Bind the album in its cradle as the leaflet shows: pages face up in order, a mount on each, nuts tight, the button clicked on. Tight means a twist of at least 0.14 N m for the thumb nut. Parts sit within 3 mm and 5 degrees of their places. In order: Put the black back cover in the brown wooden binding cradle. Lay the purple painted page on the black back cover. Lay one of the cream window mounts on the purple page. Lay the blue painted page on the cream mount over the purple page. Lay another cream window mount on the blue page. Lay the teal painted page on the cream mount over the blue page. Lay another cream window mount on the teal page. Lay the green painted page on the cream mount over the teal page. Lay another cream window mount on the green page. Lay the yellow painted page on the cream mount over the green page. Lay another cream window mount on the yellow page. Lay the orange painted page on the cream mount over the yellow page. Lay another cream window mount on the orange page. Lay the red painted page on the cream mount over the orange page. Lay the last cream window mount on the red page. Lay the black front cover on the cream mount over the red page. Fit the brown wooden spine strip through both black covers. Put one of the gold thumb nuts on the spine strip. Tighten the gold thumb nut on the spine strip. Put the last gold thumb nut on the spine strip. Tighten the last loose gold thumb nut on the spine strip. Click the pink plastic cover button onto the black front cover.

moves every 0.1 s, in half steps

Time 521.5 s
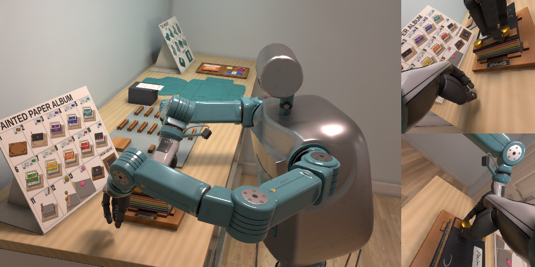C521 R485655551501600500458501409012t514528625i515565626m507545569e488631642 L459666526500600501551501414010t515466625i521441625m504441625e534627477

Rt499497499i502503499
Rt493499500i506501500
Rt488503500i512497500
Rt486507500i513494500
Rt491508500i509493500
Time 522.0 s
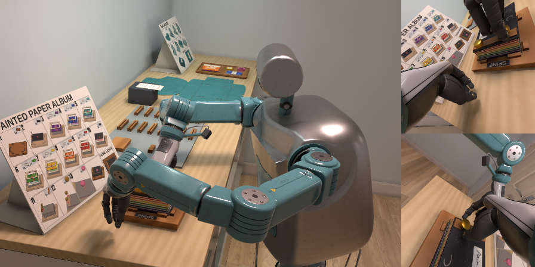C521 R485655551501600500458501409013t506527624i524566625m507545569e488631642 L459666526500600501551501414010t515466625i521441625m504441625e534627477

Rt499510500i501491499
Rt507512499i495488497
Rt510513498i493487496
Rt512508499i495491497
Ri495491497
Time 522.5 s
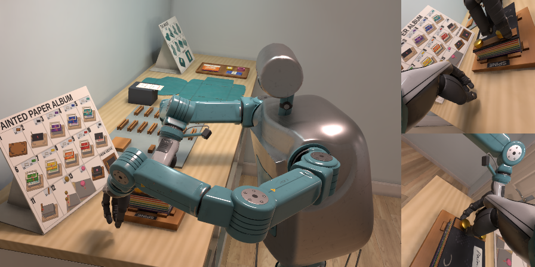C521 R485655551501600500458501409001t502535624i528558625m507545569e488631642 L459666526500600501551501414010t515466625i521441625m504441625e534627477

Rt512508498i495491496
Rt512509497i494491496
Rt512510497i494490496
Rt512511497i494490496m500500501
Rt512512496i495489496
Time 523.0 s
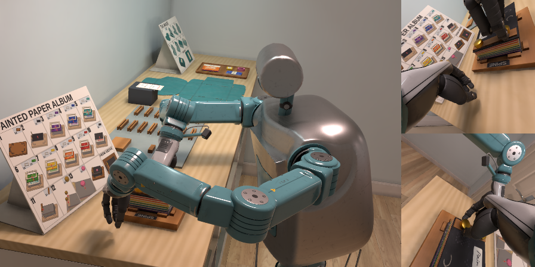C521 R485655551501600500458500409008t508531625i522562625m507545569e488631642 L459666526500600501551501414010t515466625i521441625m504441625e534627477

Ri496488496
hold
Rt503500499i497501499
Rt502497499i499504499
R500500500t500496500
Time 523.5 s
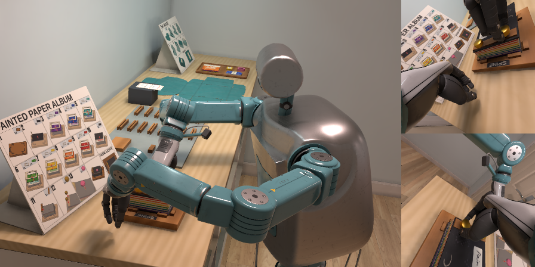C521 R485655551501600500458501409011t514528624i516565625m507545570e488631642 L459666526500600501551501414010t515466625i521441625m504441625e534627477

Rt496498500i505502500
Rt489501500i510499500
Rt486506500i513495500
Rt487507500i511493500
Rt496509500i505492500
